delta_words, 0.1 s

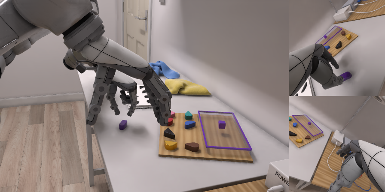R -27 213 445, 0 100 0, 99 0 14, 104, tips 9 -10 133, 25 112 135, 7 113 135, -11 113 131. L -59 379 816, 3 100 0, -98 3 20, 13, tips 15 -30 134, 17 -71 135, 7 -47 79, -11 -43 70. Base. Camera 1235, 1 37 93, 100 -2 0

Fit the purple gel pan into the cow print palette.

R away 1i500500500r500500500 L down 1 tipaway 0 open 2t500501500i499498500m500500501r501500502 B500500500
